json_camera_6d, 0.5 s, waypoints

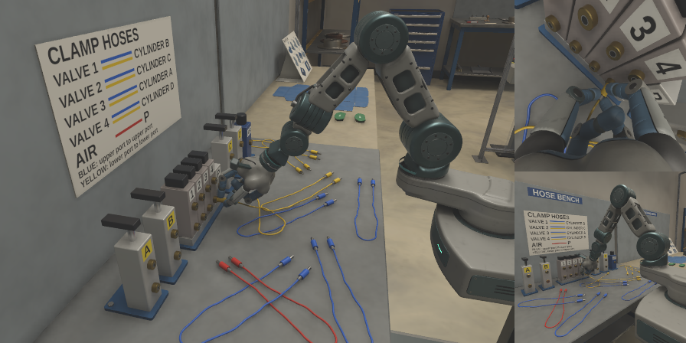R -75 77 1037, -63 61 48, 22 -45 86, 3, tips 0 -12 159, 26 0 159, 0 10 157, 23 0 99. Base. Camera 606, -1 -89 -46
{"arm": {"position": [-0.075, 0.077, 1.037], "rotation": [-0.741, -0.653, -0.155, 0.221, -0.455, 0.863], "gripper": 0.003, "thumb": [0.000, -0.012, 0.159], "index": [0.026, 0.000, 0.159], "middle": [0.000, 0.010, 0.157], "ring": [0.023, 0.000, 0.099]}, "base": [0.000, 0.000, 0.000]}

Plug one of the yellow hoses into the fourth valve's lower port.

{"arm": {"position": [-0.073, 0.076, 1.037], "rotation": [-0.748, -0.647, -0.147, 0.223, -0.455, 0.862], "gripper": 0.021, "thumb": [0.000, -0.023, 0.158], "index": [0.025, 0.000, 0.159], "middle": [0.000, 0.018, 0.157], "ring": [0.023, 0.000, 0.099]}, "base": [0.000, 0.000, 0.000]}
